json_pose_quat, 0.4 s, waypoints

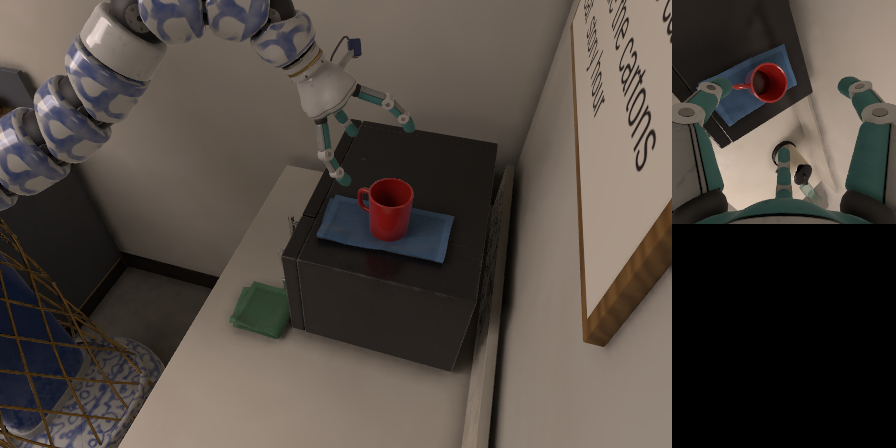R 952 216 484, 54 11 -83, 57 -77 27, 127, tips 0 -71 147, 63 36 147, -61 35 147. Camera 1097 -371 946, -22 65 -73, 95 30 -1
{"arm": {"position": [0.952, 0.216, 0.484], "rotation": [0.047, 0.898, 0.333, 0.285], "gripper": 0.127, "thumb": [0.000, -0.071, 0.147], "index": [0.063, 0.036, 0.147], "middle": [-0.061, 0.035, 0.147]}}

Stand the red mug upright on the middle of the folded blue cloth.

{"done": true}
